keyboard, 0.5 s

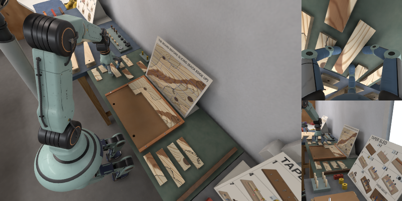R -258 686 684, 4 100 3, -81 5 -58, 58, tips 0 -37 138, 32 19 138, -32 19 138. Base. Camera 693, 0 84 54, 100 0 0

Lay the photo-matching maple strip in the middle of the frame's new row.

> f6 x12 thumb 0 6 -2 index -7 -4 -2 middle 6 -5 -2
